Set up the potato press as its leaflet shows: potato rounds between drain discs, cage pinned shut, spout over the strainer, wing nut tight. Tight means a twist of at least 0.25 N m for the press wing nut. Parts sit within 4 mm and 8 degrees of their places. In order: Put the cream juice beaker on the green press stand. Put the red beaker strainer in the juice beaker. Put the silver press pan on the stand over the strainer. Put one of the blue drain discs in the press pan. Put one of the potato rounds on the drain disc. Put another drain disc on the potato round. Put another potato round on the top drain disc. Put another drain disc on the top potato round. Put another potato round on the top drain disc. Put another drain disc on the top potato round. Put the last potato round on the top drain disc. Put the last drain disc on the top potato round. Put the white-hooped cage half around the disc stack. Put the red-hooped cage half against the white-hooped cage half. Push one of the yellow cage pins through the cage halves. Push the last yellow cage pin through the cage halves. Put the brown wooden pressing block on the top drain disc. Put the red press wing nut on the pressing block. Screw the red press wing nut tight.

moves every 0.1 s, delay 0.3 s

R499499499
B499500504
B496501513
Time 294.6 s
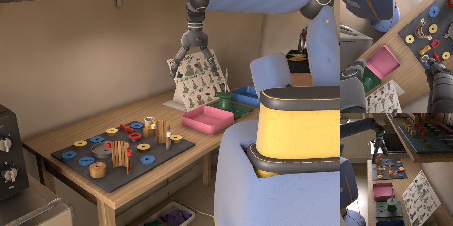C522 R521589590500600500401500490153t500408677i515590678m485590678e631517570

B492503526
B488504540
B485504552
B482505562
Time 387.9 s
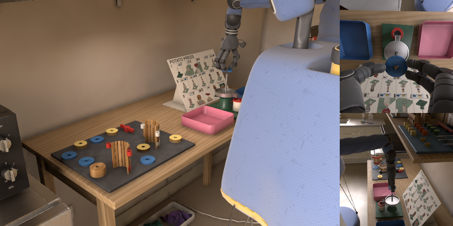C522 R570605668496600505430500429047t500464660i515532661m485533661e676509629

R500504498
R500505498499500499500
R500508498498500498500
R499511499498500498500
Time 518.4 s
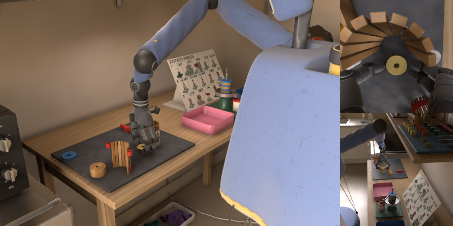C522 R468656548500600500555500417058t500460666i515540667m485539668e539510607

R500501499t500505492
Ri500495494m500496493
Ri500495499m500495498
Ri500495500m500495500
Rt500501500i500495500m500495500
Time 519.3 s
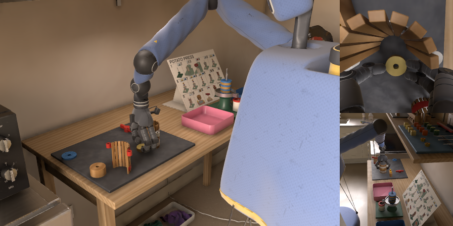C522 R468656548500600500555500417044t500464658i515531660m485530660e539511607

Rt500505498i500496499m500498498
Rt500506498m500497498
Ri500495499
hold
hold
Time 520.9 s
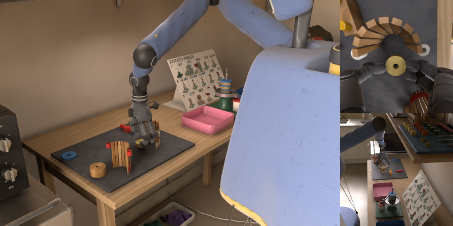C522 R467649547500600500555500417043t500465659i515530660m485529660e540506605

hold
hold
R499490499
R499480498
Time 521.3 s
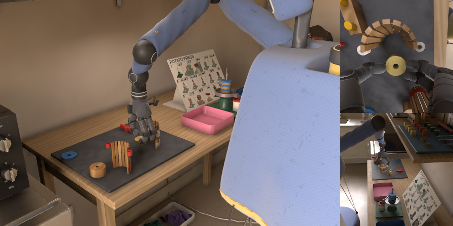C522 R467646546500600500555500417043t500465659i515530660m485529660e541505605

R499469497
R501462497e514479494
R504457502500501500500e521475495
R510458507500503500500e527477501
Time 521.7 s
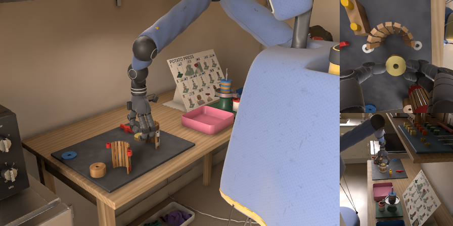C522 R466641546500600500555500417043t500465659i515530660m485529660e543502604

R521466517500506500500e533483511
R530474526500508499500e540488518
R535480529500509499500e543492521
R537481530500510499500e546493522
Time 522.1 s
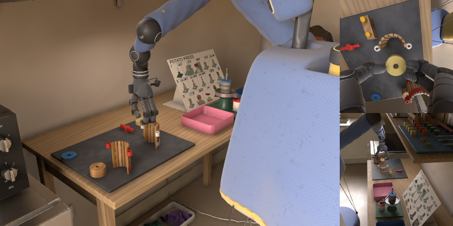C522 R469624548499600501553501415043t500465659i515530660m485529660e552493603

R538484531500512499500e546495522
R537489533500514499500e546499522
R537491535501515500500e547502521
R537491535501516500500e549502520
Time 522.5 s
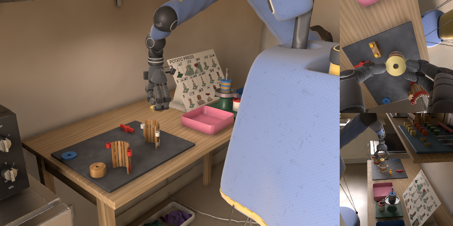C522 R484616561500600500541500409043t500465659i515530660m485529660e570488612

R537490534500516500500e548502517
R537490533500516499500e548504515
R536492533501516499500e546506514
R534493534501517499500e545507512
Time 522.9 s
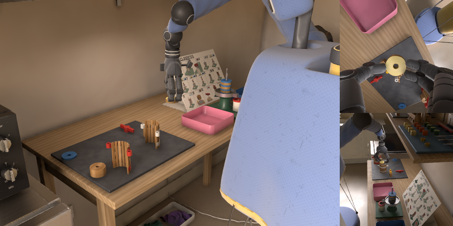C522 R500613576499600500519501402043t500465659i515530660m485529660e591488621

R533493536501517500500e546507511
R533494536500516500500e546509509
R535493536501516500500t500505497m500497500
R535493535501516499500
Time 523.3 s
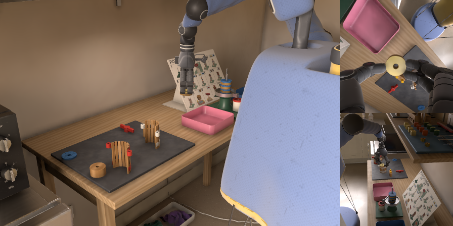C522 R514610591499600500496500400043t500465659i515530660m485529660e611489627

R536492534501517499500e545511504
R537490534501517500500e547511502
R537489534501516500500e546511501
R536490536501516500500e543513500
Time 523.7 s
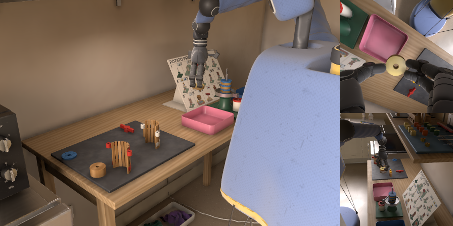C522 R529607607499600500472500404043t500465659i515530661m485529661e631494630

R534492537501517499500e538514500
R532492537501517499500e535514499
R529491536501515500500e532513499
R528491535502512500500e530513498
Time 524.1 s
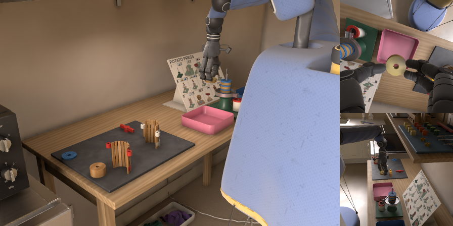C522 R544604622497600501450499413043t500465658i515530661m485529661e651498631

R527492537502508500500e527513498
R526494540502505500500e525515498
R525493542503503501500e524514499
R523493542503502501500e521513499
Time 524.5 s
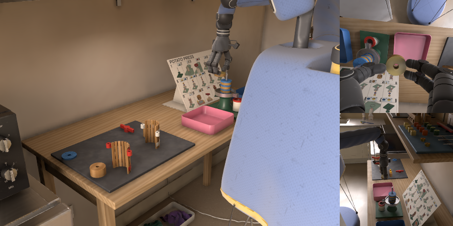C522 R557601638497600502434499425043t500465658i515530661m485529661e666504630

R518493541503502500500e513509500
R512496538502501500500e504506501
R506498532
R503501523
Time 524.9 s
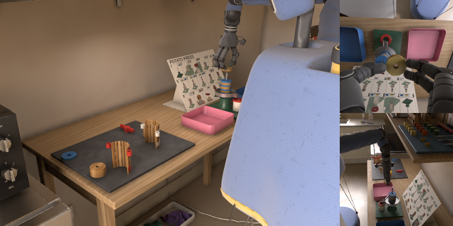C522 R567599656495600503431499428043t500465658i515530661m485529661e676510630

R501501512
hold
hold
hold
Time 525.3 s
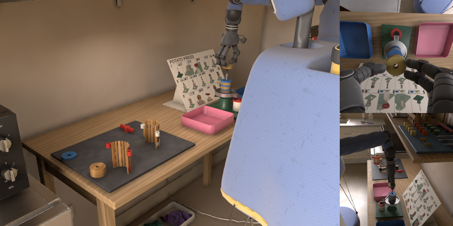C522 R570600668495600504430499428043t500465658i515530661m485529661e677512630

hold
hold
hold
hold
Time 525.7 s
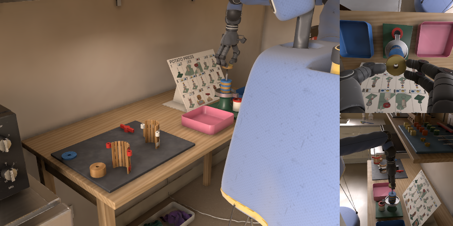C522 R570600668495600505430500428043t500465658i515530661m485529661e677512630

hold
R500497497
hold
R500498498
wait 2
R500500499
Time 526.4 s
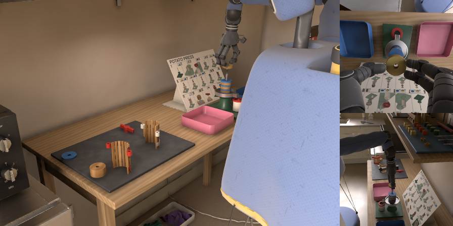C522 R570599668495600505430500428043t500465658i515530661m485529661e677511630

R499501499
R499503499
R499503499
R500504498
R500504498
R499504499
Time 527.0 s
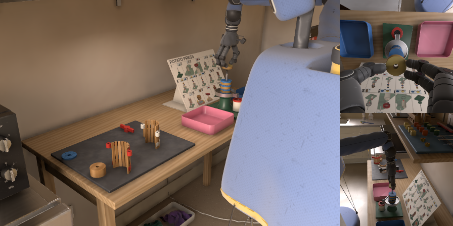C522 R569601668495600505430500428043t500465658i515530661m485529661e677512631

R499505499
R499506499
R500506499
R500505499
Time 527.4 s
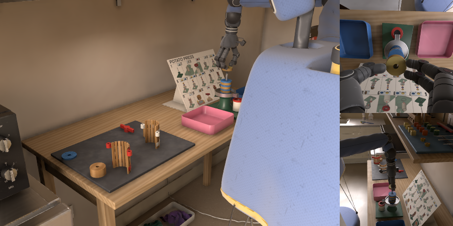C522 R569603668495600505430500428043t500465658i515530661m485529661e677513631

R500505498499500499500t500504499i500494497m500497498
R500507498499500498500e494500502
R499509498498500498500e493499503
R499511499498500498500
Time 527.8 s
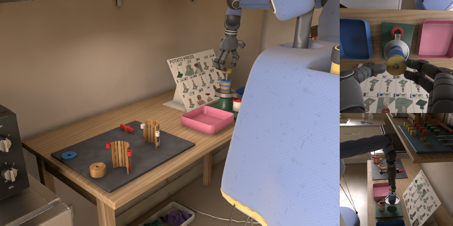C522 R569606669495600505430500428043t500465658i515530661m485529661e677515632

R500513500497500497500
R500513500
R500510499
R500506498
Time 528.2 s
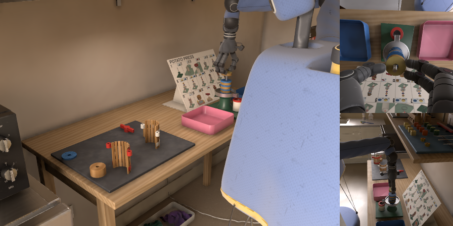C522 R569610669498600502430500428043t500464659i515530660m485529660e673514633

R500504497
hold
hold
hold
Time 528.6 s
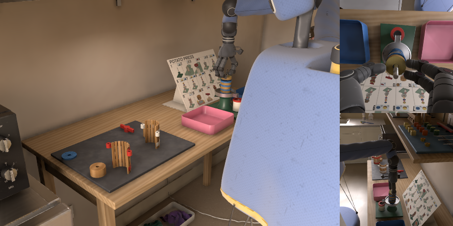C522 R569615669500600500430500428043t500464659i515530660m485529660e672515635

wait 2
R500499499t500503499i500498499m500499500
Rt500501500i500499500m500499500
Rt500499502i500502500m500502500
R500498498t500497505i500503500m500503500
Rt500496507i500505500m500505500
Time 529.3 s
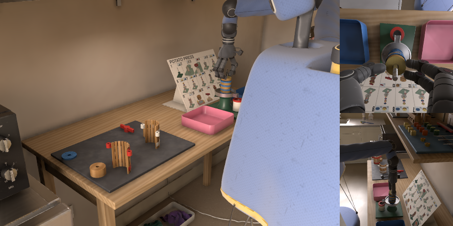C522 R569616669500600500431500428043t500464659i515530660m485529660e672516635

Rt500491511i500508508m500509508
Rt500490509m500508508
Rt500496504i500506507m500507507
Rt500502498
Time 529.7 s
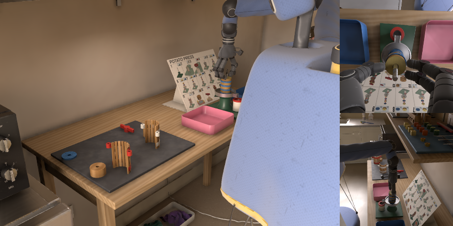C522 R569616669500600500431500428050t500461665i515533660m485532660e672516635

Rt500504496
hold
Rt500501498i500500501
hold
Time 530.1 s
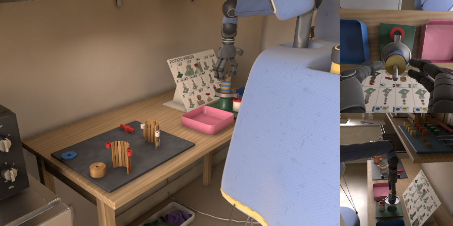C522 R569616669500600500431500428062t500456670i515540668m485540669e672516635

hold
hold
hold
hold
hold
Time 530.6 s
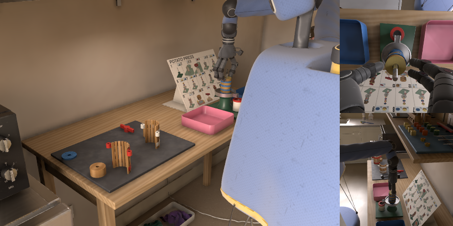C522 R569616669500600500431500428060t500458667i515540669m485541669e672516635

R505496493
R511493487
R518490478500499500500e520504492
R520490470500498499500e523504491
R510492461499497499500e516502494
R495494456499497499500e504498497
